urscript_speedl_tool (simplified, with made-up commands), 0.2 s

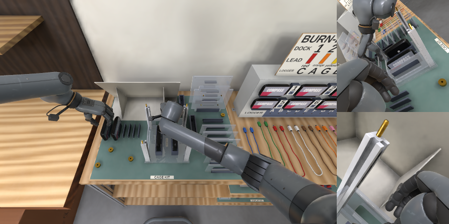R -18 662 487, -2 100 3, -14 -3 99, 19, tips 17 29 124, 25 64 125, 6 64 124, -14 64 121. L -290 563 386, 0 100 -1, -99 0 -17, 33, tips 16 -22 124, 26 -72 125, 6 -71 125, -15 -72 121. Base. Head -1 52. Camera 775, 0 78 62, 100 0 0

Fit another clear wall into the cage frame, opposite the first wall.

right: speedl(in_tool([0.002, 0.006, -0.181, 0.00, 0.00, 0.00]), a=5)
right: rq_move(206)
right: set_thumb([0.000, 0.000, 0.000])
right: set_index([0.000, 0.000, 0.000])
right: set_middle([0.000, 0.000, 0.000])
right: set_ring([0.000, 0.000, 0.000])
left: speedl(in_tool([0.000, 0.000, 0.000, 0.00, 0.00, 0.00]), a=5)
left: rq_move(166)
left: set_thumb([0.000, 0.000, 0.000])
left: set_index([0.000, 0.000, 0.000])
left: set_middle([0.000, 0.000, 0.000])
left: set_ring([0.000, 0.000, 0.000])
set_base([0.000, 0.000, 0.00])
set_head([0.00, 0.00])
